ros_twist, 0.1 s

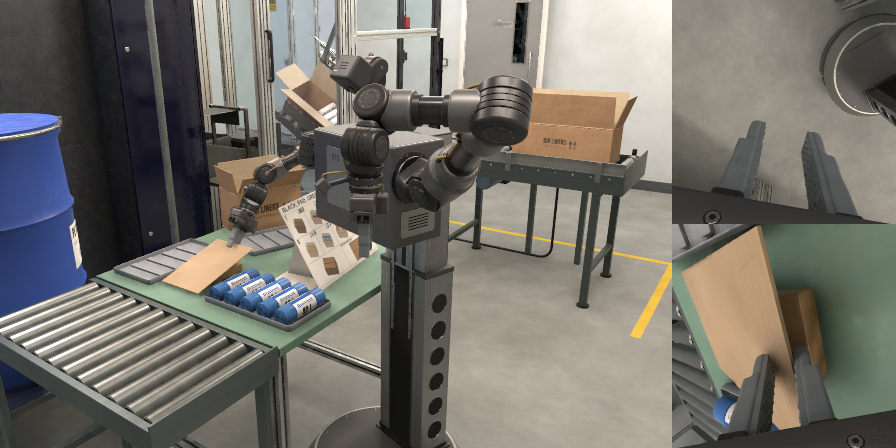R 226 -585 76, 61 20 -77, -72 -25 -64, 17. L 361 366 390, 0 0 -100, -70 -71 0, 30. Base. Camera 1047 1259 826, -54 -78 -32, -82 57 -2

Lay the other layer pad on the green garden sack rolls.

right_twist: {linear: {x: 0.085, y: 0.034, z: 0.185}, angular: {x: 0.00, y: 0.00, z: 0.00}}
right_gripper: {position: 0.000}
left_twist: {linear: {x: 0.000, y: 0.000, z: 0.000}, angular: {x: 0.00, y: 0.00, z: 0.00}}
left_gripper: {position: 0.030}
cmd_vel: {linear: {x: 0.000, y: 0.000}, angular: {z: 0.00}}
